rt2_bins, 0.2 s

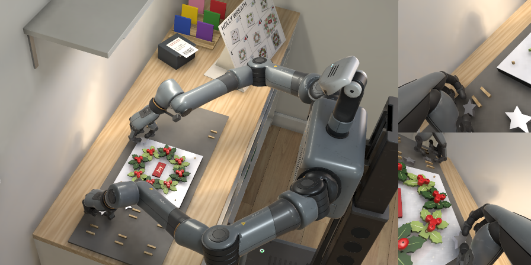R 673 -71 36, 1 -1 -100, 82 57 0, 5, tips 17 30 108, 25 59 109, 6 44 67, -13 42 60. L 700 256 18, 0 0 -100, -97 25 0, 16, tips 17 -24 108, 26 -69 109, 6 -44 75, -13 -40 67. Base. Camera 241 1154 1486, 12 -67 -73, -96 -26 7

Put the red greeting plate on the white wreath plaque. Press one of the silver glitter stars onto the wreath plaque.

0 128 128 126 128 128 128 255 128 128 128 128 128 128 128 128 128 128 128 128 128 128 124 128 128 128 211 128 128 128 128 128 128 128 128 128 128 128 128 128 128 128
